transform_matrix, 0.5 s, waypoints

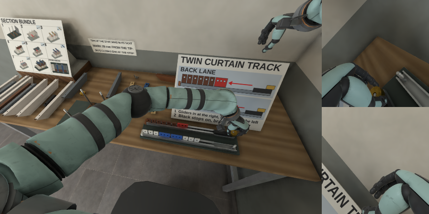R 606 -232 339, 20 2 -98, 97 9 21, 26, tips 13 20 105, 18 58 106, 4 59 105. L 424 -226 50, -4 -1 -100, -3 100 -1, 10, tips 13 -27 104, 13 -60 106, 6 -37 55. Base. Head 12 46. Camera 123 14 549, 61 14 -78, 20 -98 -2
right matrix: -0.096 0.974 0.205 0.606 0.995 0.094 0.019 -0.232 -0.001 0.206 -0.979 0.339; gripper: 0.026; thumb: 0.013 0.020 0.105; index: 0.018 0.058 0.106; middle: 0.004 0.059 0.105
left matrix: -0.999 -0.031 -0.036 0.424 -0.031 0.999 -0.010 -0.226 0.036 -0.009 -0.999 0.050; gripper: 0.010; thumb: 0.013 -0.027 0.104; index: 0.013 -0.060 0.106; middle: 0.006 -0.037 0.055
base: 0.000 0.000 0.000
head: 0.201 0.800

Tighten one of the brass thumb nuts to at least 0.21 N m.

right matrix: -0.096 0.974 0.206 0.606 0.995 0.094 0.018 -0.232 -0.002 0.206 -0.978 0.339
left matrix: -0.996 0.082 -0.039 0.424 0.082 0.997 -0.004 -0.225 0.039 -0.007 -0.999 0.050; gripper: 0.000; thumb: 0.013 -0.031 0.103; index: 0.013 -0.054 0.104
head: 0.204 0.799
